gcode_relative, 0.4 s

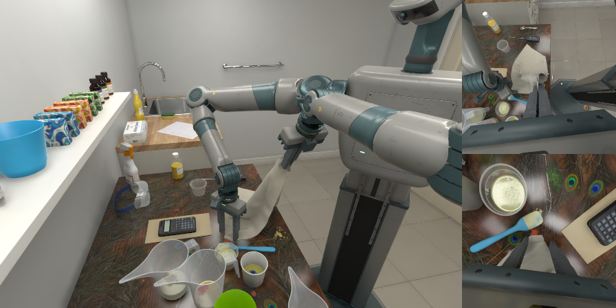R 309 -423 814, 0 1 -100, -8 -100 -1, 56. L 192 -271 1111, -25 -36 -90, -82 57 0, 2. Camera 862 -38 1508, -73 -50 -46, -56 83 0

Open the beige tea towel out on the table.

T1 G91 G1 X0.2 Y0.4 Z0.0 A0.0 B0.1 C0.1 S43.5
T2 G91 G1 X0.2 Y-0.4 Z-0.1 A0.0 B0.0 C0.0 S4.8
